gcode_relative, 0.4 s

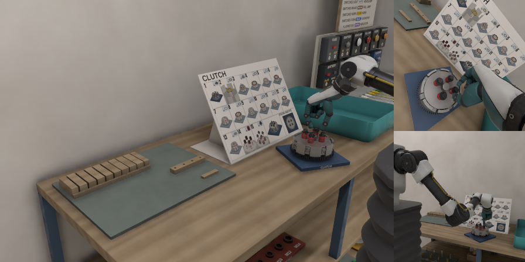R 503 -414 103, 0 -1 -100, 97 22 -1, 10, tips 15 29 125, 15 65 125, 6 43 74, -10 40 66, -21 39 59. Base. Camera -14 593 512, 68 -63 -37, -68 -73 -1

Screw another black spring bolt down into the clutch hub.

G91 G1 X-0.1 Y0.1 Z-2.9 A0.0 B-0.1 C37.7 S9.6
